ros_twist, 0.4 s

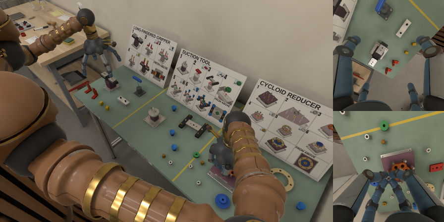R 581 -404 110, 1 1 -100, 67 -74 0, 10, tips 0 -15 178, 16 0 178, 0 15 178, -14 0 178. L 449 446 214, 0 0 -100, 0 -100 0, 195, tips 0 110 179, 110 0 179, 0 -110 179, -110 0 179. Base. Camera 184 -621 900, 37 57 -73, 81 -59 -6

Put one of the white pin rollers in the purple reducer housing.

right_twist: {linear: {x: 0.000, y: -0.002, z: -0.011}, angular: {x: 0.00, y: 0.00, z: 0.00}}
right_gripper: {position: 0.000}
right_thumb: {thumb_x: 0.000, thumb_y: 0.000, thumb_z: 0.000}
right_index: {index_x: 0.000, index_y: 0.000, index_z: 0.000}
right_middle: {middle_x: 0.000, middle_y: 0.000, middle_z: 0.000}
right_ring: {ring_x: 0.000, ring_y: 0.000, ring_z: 0.000}
left_twist: {linear: {x: 0.001, y: 0.000, z: 0.000}, angular: {x: 0.00, y: 0.00, z: 0.00}}
left_gripper: {position: 0.195}
left_thumb: {thumb_x: 0.000, thumb_y: 0.000, thumb_z: 0.000}
left_index: {index_x: 0.000, index_y: 0.000, index_z: 0.000}
left_middle: {middle_x: 0.000, middle_y: 0.000, middle_z: 0.000}
left_ring: {ring_x: 0.000, ring_y: 0.000, ring_z: 0.000}
cmd_vel: {linear: {x: 0.000, y: 0.000}, angular: {z: 0.000}}
